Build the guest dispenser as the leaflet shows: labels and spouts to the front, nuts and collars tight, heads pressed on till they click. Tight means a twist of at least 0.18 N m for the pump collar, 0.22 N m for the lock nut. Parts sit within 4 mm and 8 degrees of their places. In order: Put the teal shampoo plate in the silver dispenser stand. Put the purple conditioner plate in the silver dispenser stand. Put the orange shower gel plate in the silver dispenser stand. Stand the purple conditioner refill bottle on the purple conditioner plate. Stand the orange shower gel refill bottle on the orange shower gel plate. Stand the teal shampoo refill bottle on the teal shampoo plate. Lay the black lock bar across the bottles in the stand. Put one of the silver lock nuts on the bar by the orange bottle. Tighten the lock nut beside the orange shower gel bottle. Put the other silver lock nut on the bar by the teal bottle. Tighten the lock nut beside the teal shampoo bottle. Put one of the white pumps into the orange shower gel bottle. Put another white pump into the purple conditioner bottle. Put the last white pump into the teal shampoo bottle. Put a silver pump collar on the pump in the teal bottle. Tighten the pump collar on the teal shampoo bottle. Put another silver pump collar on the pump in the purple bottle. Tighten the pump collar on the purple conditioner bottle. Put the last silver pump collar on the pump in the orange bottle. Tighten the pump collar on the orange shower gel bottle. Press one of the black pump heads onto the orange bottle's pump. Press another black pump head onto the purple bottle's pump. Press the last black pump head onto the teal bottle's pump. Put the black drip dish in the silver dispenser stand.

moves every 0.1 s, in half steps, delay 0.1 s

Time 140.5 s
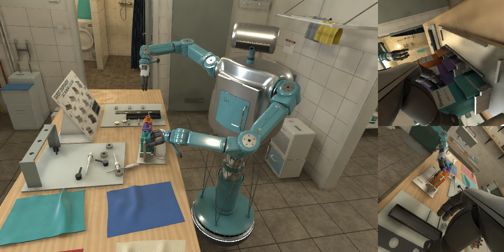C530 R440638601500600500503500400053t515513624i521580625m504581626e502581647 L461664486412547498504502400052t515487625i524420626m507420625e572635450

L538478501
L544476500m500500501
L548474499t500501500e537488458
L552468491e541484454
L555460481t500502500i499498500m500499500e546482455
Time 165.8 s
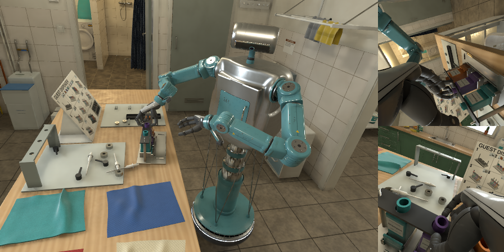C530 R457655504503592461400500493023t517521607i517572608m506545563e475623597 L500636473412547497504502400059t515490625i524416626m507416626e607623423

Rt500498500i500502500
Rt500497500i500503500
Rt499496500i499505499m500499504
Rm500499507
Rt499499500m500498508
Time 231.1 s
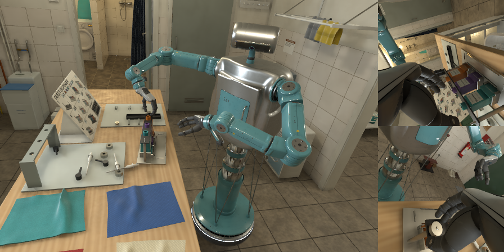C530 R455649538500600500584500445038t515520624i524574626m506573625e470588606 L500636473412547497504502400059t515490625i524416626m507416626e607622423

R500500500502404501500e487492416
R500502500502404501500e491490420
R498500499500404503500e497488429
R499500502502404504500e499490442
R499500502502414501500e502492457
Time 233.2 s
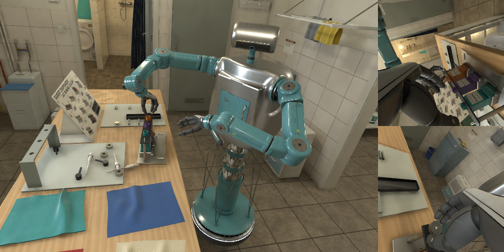C530 R455649538500600500569500572029t515524624i524568625m506568625e467585579 L500636473412547497504502400059t515490625i524416626m507416626e607622423

R500502500i500496500m500496500
Ri500496500m500495500
Rm500495500
Ri500496500m500495500
Ri500496500m500500499
Ri499496500m500500499
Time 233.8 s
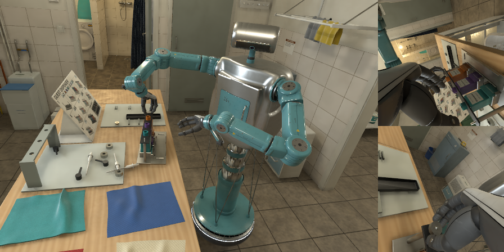C530 R455649538500600500569500572023t515523624i524561625m507561626e467585579 L500636473412547497504502400059t515490625i524416626m507416626e607622423

Rt500504500i499499500m500497499
Rt501512498i499496498m500493498
Rt502521495i498491497m499489496
Rt502524492i498488495m499487494
hold
Rt502524492i498487495m499485494
Rt501523492
Rt500516495i498491497m499488495
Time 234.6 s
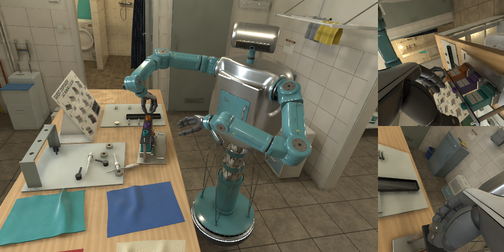C530 R455649538500600500569500572017t516528624i524560625m506560625e467585579 L500636473412547497504502400059t515490625i524416626m507416626e607622423

Rt500519494i498490497
Rt500521493i498489496m500487494
R498500499500502500500t501524492i498488496m500486494
R498500499500512500500
R498500499500528500500m499486493
R500500500500546500500m498485493
R500500500500560500500e498502524
R498500499500566500500e500500531
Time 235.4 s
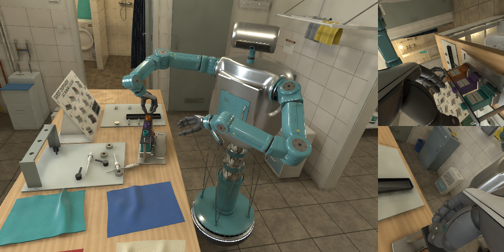C530 R455649539500600500581500558017t515528624i524558625m507560626e467586581 L500636473412547497504502400059t515490625i524416626m507416626e607622423

R500500497500568500500t501517495i498493497m499488494e500502537
R498500499499568502500t501519494i498492497m500487494e501502543
R498500499499566502500t502521493i498491496m500486493e503502547
R498500499500566500500t502524492i498489496m499485493e506502552
R497500500500568500500e508502556
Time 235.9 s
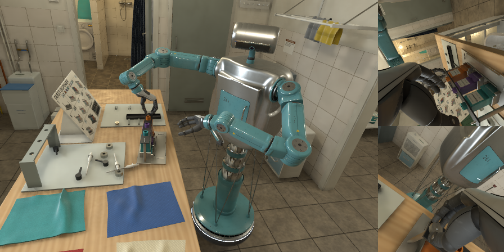C530 R455649538500600500600500502017t515528624i524559625m507560626e467586591 L500636473412547497504502400059t515490625i524416626m507416626e607622423

R497500500500568500500e511502561
R499500502500568500500m500484492e514500564
R497500500500568500500e519500565
R497498500499566502500e520500564
R497498500499566502500e522500560
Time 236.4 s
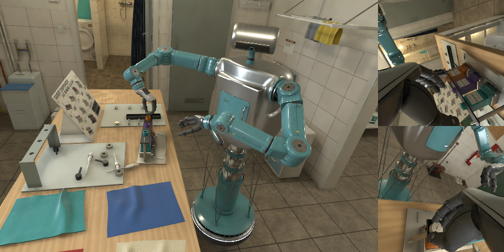C530 R455649538500600501583500444016t515528624i524558625m505560626e470587606 L500636473412547497504502400059t515490625i524416626m507416626e607622423

R497500500500568500500e524502559
R499500502500568500500e526500556
R497498503499568502500e528502554
R497500503499566502500
R497500503500566500500
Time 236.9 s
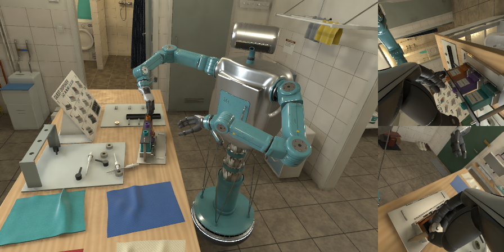C530 R455649538500600501535501406016t515528624i524558625m506560626e476587620 L500636473412547497504502400059t515490625i524416626m507416626e607622423

R499500504500568500500
R498500506500568500500
R499500507500568500500
R499500507500568500500
R501500506500568500500
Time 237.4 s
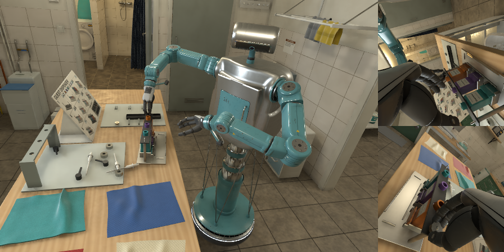C530 R455649538500600500476500403016t515529624i524559625m506560626e481588629 L500636473412547497504502400059t515490625i524416626m507416626e607622423

R501500506502566501500
R501500506502568501500
R502500507502568501500e484488476
R503500505500568500500e477482468
R503498505500566500500e475482458
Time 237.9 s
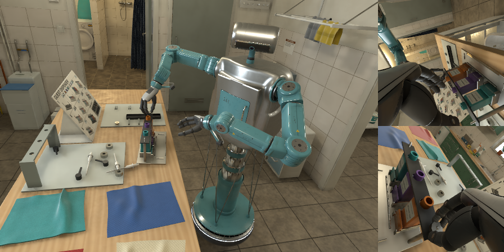C530 R454649538500600500425500434016t516529624i524559625m506561626e480588626 L500636473412547497504502400059t515490625i524416626m507416626e607622423

R503498505502554501500t501521493m499482491
R502500504502540501500
R502498504503522500500
hold
Ri497487495
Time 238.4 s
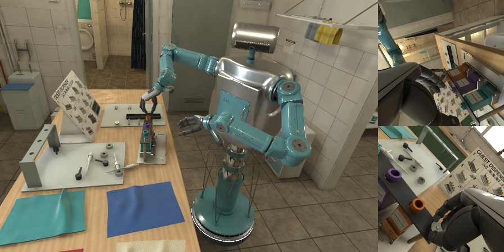C530 R454649538500600499404500471014t516530624i525560625m503558625e475585618 L500636473412547497504502400059t515490625i524416626m507416626e607622423

hold
hold
R503498503500506500500
R503498503500514500500
R503498503502522501500
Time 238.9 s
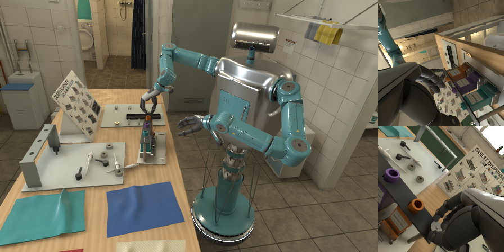C530 R454649538500600499403500475014t516530624i525560625m503557625e475585617 L500636473412547497504502400059t515490625i524416626m507416626e607622423

R503498503502528501500
R503500503500532500500t499521492i496486494
R503500503500532500500
R503500503503526500500e489488470
R502500501503518500500
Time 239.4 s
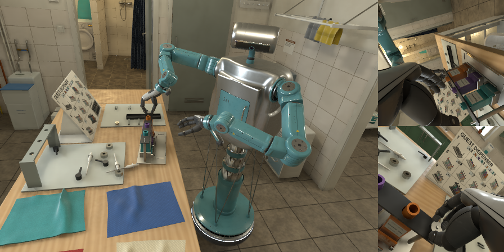C530 R454649538500600499400500500014t515530624i524560625m503557625e472584611 L500636473412547497504502400059t515490625i524416626m507416626e607622423

hold
hold
hold
R503498503500508500500
R503498503500514500500
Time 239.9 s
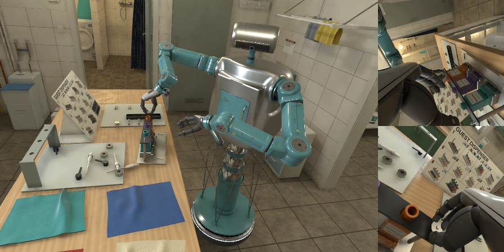C530 R454649538500600500400500506014t514530623i524559625m503557625e471582608 L500636473412547497504502400059t515490625i524416626m507416626e607622423

R503498503501522498500
R503498503501528498500
R503498503503532500500
R503498503502532501500
R503498503500526500500
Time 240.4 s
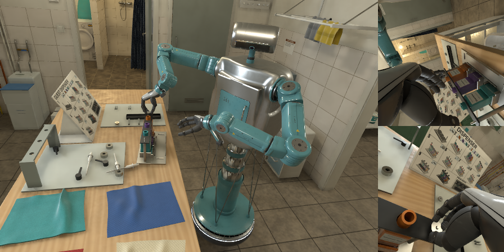C530 R454649538500600500404500529014t514530623i524559625m503557625e470582602 L500636473412547497504502400059t515490625i524416626m507416626e607622423

R503498503500518500500
hold
hold
hold
R503498503501508498500
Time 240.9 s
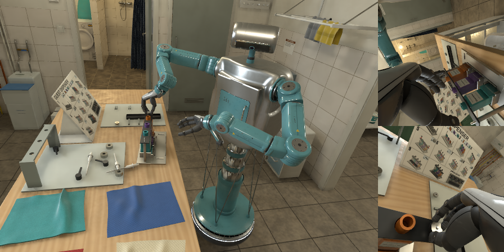C530 R454649538500600499408500539014t514529623i524559625m503557625e469583598 L500636473412547497504502400059t515490625i524416626m507416626e607622423

R504498501501514498500e497492485
R504498501503522500500
R504498501502528501500
R504498501500532500500
R504498501500530500500
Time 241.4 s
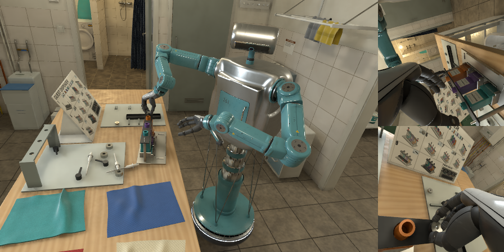C530 R454649538499600500417500555014t514530623i524559625m503557625e468582594 L500636473412547497504502400059t515490625i524416626m507416626e607622423

R503498503501524498500
R503498503501518498500
R503498503500510500500
R503498503500504500500
hold
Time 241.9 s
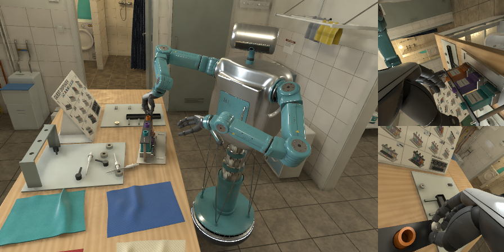C530 R454649538500600499427500569014t514529623i524559625m503557625e468583591 L500636473412547497504502400059t515490625i524416626m507416626e607622423

hold
Rt500511497i498493498m502492497
Rt500501500i500500501m500499500
Rt500499500i500501500m500501500
Rt500499500i500501500m499501500
Rt499498499i500501499m499502499
Ri500502499m499503499
Rt500492500i500510499m500512500
Ri500512500m502512501
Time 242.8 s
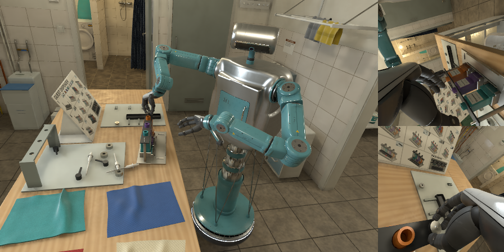C530 R454649539500600500427500569020t514526623i525563625m502560624e468583591 L500636473412547497504502400059t515490625i524416626m507416626e607622423

Rt501496501i499509500m503509501
Ri499503500m503504500
Ri499499500m502501500
hold
hold
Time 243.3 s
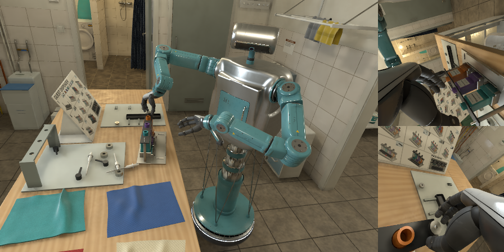C530 R455649539500600500427500569037t515521624i524572625m506572625e468583591 L500636473412547497504502400059t515490625i524416626m507416626e607622423

Rm501500500
R502498501500498500500t500501500
R502498501500482500500
R500500500500462500500
R499500502500440500500e508492546
R499500502500422500500e513494566
